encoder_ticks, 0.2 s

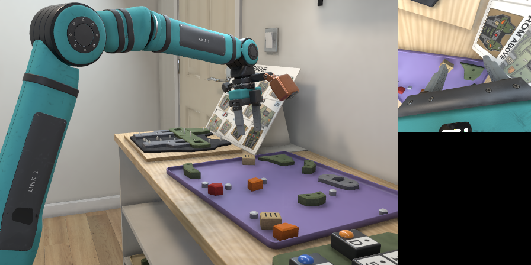R joints -37 17 83 -10 80 88, 692 437 90, 11 -13 -99, 75 66 0, 78. Base. Camera 372 -739 333, 14 97 -21, 99 -14 0
1622,2236,2989,1937,2959,3046,78,0,0,2048

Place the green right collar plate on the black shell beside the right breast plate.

1677,2268,2951,1929,2979,3131,78,0,0,2048
